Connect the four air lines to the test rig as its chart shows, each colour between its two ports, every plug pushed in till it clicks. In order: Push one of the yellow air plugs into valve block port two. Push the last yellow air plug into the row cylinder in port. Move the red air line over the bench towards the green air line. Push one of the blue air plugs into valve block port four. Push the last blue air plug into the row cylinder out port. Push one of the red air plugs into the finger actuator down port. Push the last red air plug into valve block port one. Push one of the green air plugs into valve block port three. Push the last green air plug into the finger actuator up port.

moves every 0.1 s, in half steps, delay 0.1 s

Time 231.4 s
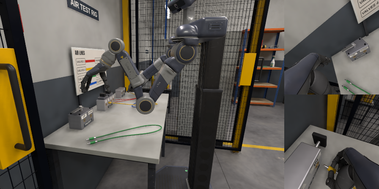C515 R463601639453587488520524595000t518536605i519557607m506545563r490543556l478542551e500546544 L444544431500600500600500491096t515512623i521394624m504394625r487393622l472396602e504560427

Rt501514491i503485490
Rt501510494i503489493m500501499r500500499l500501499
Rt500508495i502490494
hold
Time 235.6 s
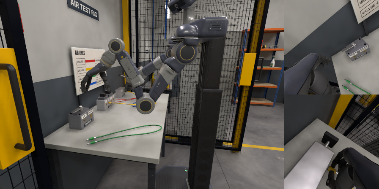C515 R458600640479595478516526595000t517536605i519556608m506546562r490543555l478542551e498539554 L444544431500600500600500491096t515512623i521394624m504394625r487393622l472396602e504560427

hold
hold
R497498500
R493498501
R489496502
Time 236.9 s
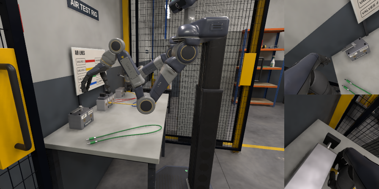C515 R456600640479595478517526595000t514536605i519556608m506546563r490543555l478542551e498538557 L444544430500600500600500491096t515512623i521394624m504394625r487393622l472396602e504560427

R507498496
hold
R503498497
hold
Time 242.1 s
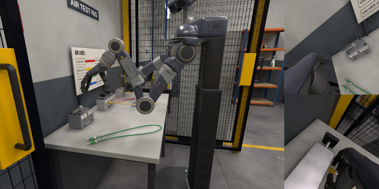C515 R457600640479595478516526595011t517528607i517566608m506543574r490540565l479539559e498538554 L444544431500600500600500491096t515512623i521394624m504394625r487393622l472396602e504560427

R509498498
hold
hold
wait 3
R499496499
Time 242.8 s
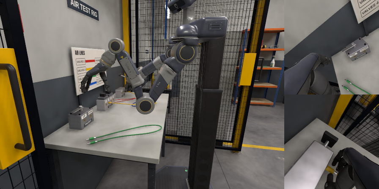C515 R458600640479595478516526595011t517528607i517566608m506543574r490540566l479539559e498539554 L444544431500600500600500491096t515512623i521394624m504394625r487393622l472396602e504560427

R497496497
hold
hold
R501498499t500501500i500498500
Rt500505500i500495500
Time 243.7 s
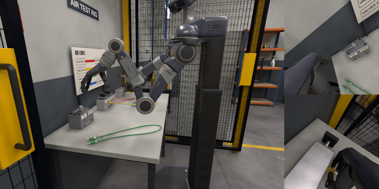C515 R458600639479595478516526595004t517532607i518560608m506543574r490540566l479539559e498539554 L444544431500600500600500491096t515512623i521394624m504394625r487393622l472396602e504560427

Ri500495500
Rt500500499i500499499
Rt501511495i501491494m500500498r500500498l500500499
Rt503520490i504484489m500500497r500500497l500500497
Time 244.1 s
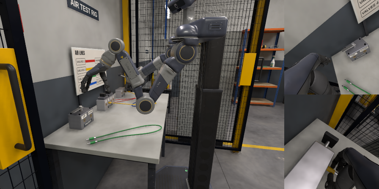C515 R458600640479595478516526595004t517531606i519556608m506543574r490541566l479539559e498539554 L444544431500600500600500491096t515512623i521394624m504394625r487393622l472396602e504560427

Rt503523487i505481486m500500497
Rm500500497r500500497l501501497
Rt503522487i505479485m500500497r499500497l501501498
Rm500500497l501501498
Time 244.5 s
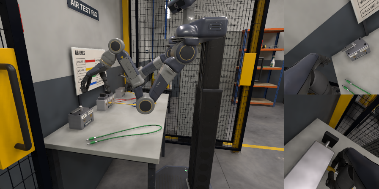C515 R458600639479595478516526595000t518535605i519556607m507543570r491540562l479540556e498539554 L444544431500600500600500491096t515512623i521394624m504394625r487393622l472396602e504560427

Ri505478484m500500497r500500497l500500498
Rm500500497l500500498
R499498499
R493498498m500500497r500501498l500501498
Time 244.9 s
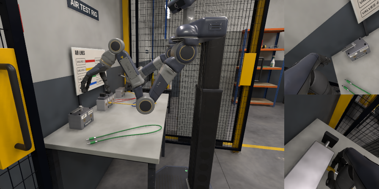C515 R458600639479595478516525595000t518535606i519556608m507543566r490540559l479540553e498539554 L444544431500600500600500491096t515512623i521394624m504394625r487393622l472396602e504560427

R489498500
R486498499
R483498499m500501499r499501498l500501499
R480498499
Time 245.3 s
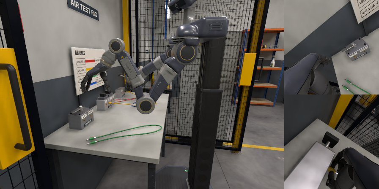C515 R457600640480595478517525595000t517535606i519556608m507543564r490541557l478541552e498538555 L444544431500600500600500491096t515512623i521394624m504394625r487393622l472396602e504560427

R479498501
R477496502
R477496502
R479496503
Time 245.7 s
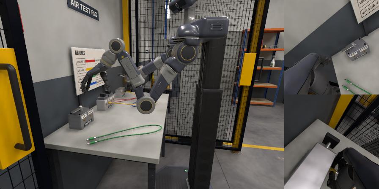C515 R456600640479595478517526595000t515535606i519556608m507544563r490542556l478542551e498538556 L444544430500600500600500491096t515512623i521394624m504394625r487393622l472396602e504560427

R484498504
R483498505
R490498504
R499496499
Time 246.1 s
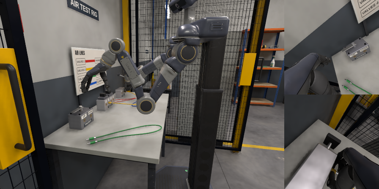C515 R456600640480595478517526595000t515535606i519555608m507544563r490542556l478542551e498537557 L444544430500600500600500491096t515512623i521394624m504394625r487393622l472396602e504560427

R506498497
R512498495
R512498495
R509498495
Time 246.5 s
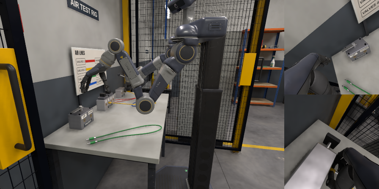C515 R456600640479595478516525595000t518535606i519555608m507544563r490542556l478542551e498538555 L443544431500600500600500491096t515512623i521394624m504394625r487393622l472396602e504560427

Rt502522485i505479483m500501499r500501500
hold
Rt501520487i504481485
Rt501510495i502490494
R507498499t500499500i500499500m500499501r500499500
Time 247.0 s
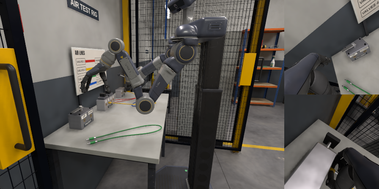C515 R456600640479595478516525595000t518535606i519556608m507545562r490543556l478542551e498539554 L444544431500600500600500491096t515512623i521394624m504394625r487393622l472396602e504560427

Rt500498500i500501500
R507496499t500496501i500502500
R510482496t500496500i500503499
R512462492t499492501i498509499m500499504r500499502l500499501
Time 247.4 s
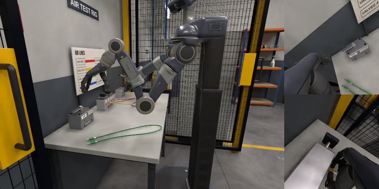C515 R457599640480595478516526595004t519532607i519558609m507544563r490542556l478542551e498538555 L444544431500600500600500491096t515512623i521394624m504394625r487393622l472396602e504560427

R515438475504492502500t499497499i499508499m500500506r500499506l500499503
R518422451507482505500i499505500m500499507l500499504e483502431
R510432420511470509500m500500506l501497504e493516406
R497456391514460512500t500501500m500500505r500500502l501498504e512536391
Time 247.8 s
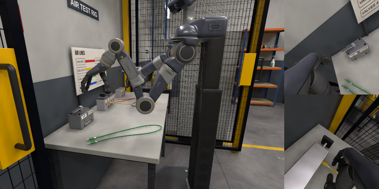C515 R460586633479596480507522597012t518528606i518566608m507543570r490541562l478540554e495539546 L444544431500600500600500491096t515512623i521394624m504394625r487393622l472396602e504560427

R488484381515454513500r500500502e533550391
R481502385515452516500r500500502
R476520389512452516500r500500502l500500502
R472536393509454516500r500500502
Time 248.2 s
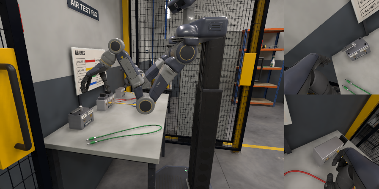C515 R456583608474595484471509595011t518528606i517566608m507543574r490540564l479539558e502549523 L444544430500600500600500491096t515512623i521394624m504394625r487393622l472396602e504560427

R471554407506462516500
R471568427504472513500e564538469
R475566449501484507500
R483552472498492504500
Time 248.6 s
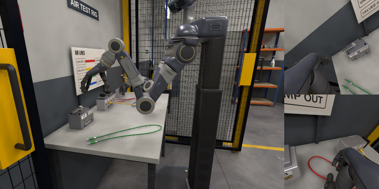C515 R450595589470593481448500585011t518528606i517566608m507544574r490541566l478539559e518560512 L444544430500600500600500491096t515512623i521394624m504394625r487393622l472396602e504560427

R492530488
R499512496
hold
hold
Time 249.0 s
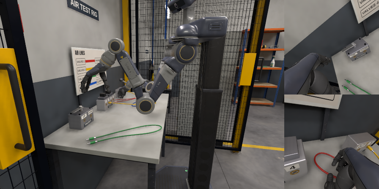C515 R448601586469593480446500584011t518528606i517566608m507544574r490541566l478539559e521562511 L444544430500600500600500491096t515512623i521394624m504394625r487393622l472396602e504560427

hold
R503498500
R500498500500502500500
R497502500500508500500
R492508497501514501500
R486520494501518501500
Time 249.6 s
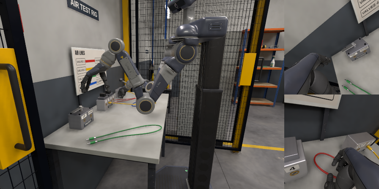C515 R447601586469593481448500586011t518528606i517566608m507544574r490541566l478539559e521561510 L444544430500600500600500491096t515512623i521394624m504394625r487393622l472396602e504560427

R482530489500518500500
R482532489500512500500
R485526492
R493522498
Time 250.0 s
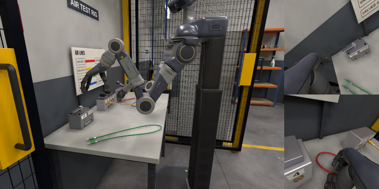C515 R443607585466593485459500591011t518528606i517566608m507544574r490541566l478539559e520560507 L444544430500600500600500491096t515512623i521394624m504394625r487393622l472396602e504560427

R500516500
R504510502
R503504500
R503502500
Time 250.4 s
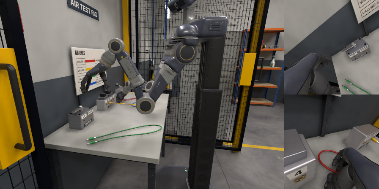C515 R442611584466593485459500591011t518528606i517566608m507544574r490541566l478539559e520560508 L444544430500600500600500491096t515512623i521394624m504394625r487393622l472396602e504560427

hold
hold
Rt500505500i501495500
hold
Ri500495500
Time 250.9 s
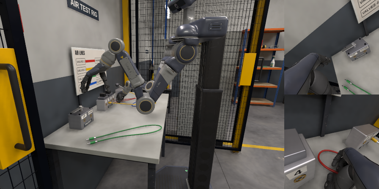C515 R442611585466593485459500591008t518530606i518563608m507544574r490541566l478539559e520560508 L444544430500600500600500491096t515512623i521394624m504394625r487393622l472396602e504560427

Ri500495500
Ri500495500
Rt499501500i500495500
Rt499503500i500495500
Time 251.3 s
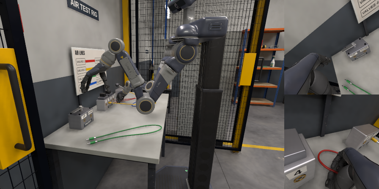C515 R442611585466593485459500591002t518534606i518557608m507544574r490541566l478539559e520560508 L444544430500600500600500491096t515512623i521394624m504394625r487393622l472396602e504560427

Rt499503500i500495500
Rt500503500i501496500
R503496500t500503500i501495499
R503484500501500499500t500504500
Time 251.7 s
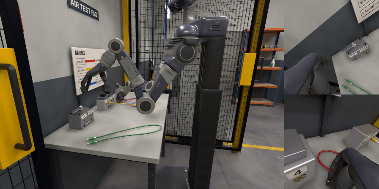C515 R442611585466593485459500591000t518536606i519553608m507544574r490541566l478539559e520560508 L444544430500600500600500491096t515512623i521394624m504394625r487393622l472396602e504560427

R503462500501498499500i501495498
R507436499500498497500t500507497i501493496e482484489
R510418499502496496500t502516490i503485489m500500497r500500497l501501498e474478486
R513400499503496494500t503524483i505478482
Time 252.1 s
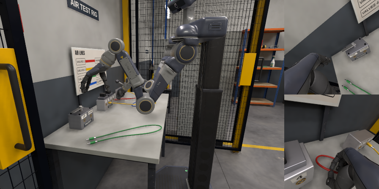C515 R443601585468594485458500591000t518536607i519552609m507544574r490541566l478539559e519558506 L444544430500600500600500491096t515512623i521394624m504394625r487393622l472396602e504560427

R517388501502494493500t503525482i505478481m500500497r500500497l501501497
R521384499503492492500m500500497r500500497
R528386498503490492500i506478481m500500497l500500498e459462500
R533386497503488492500m500500497r500500497l500500498e456458502
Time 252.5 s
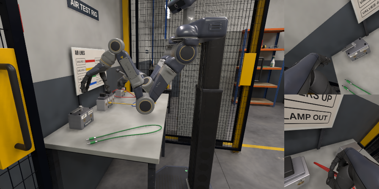C515 R447577584474596487453500588000t518537607i519551609m507544570r490541562l479540556e512553505 L444544430500600500600500491096t515512623i521394624m504394625r487393622l472396602e504561427

R536386497503488492500m500500497l500500498e454456509
R541388497505486490500i506478480m500500497r500501497l500501498e454454515
R546390493506482492500m500500497l500501498e454448518
R549390491506480492500m500500497r500501498l500501498e454444521
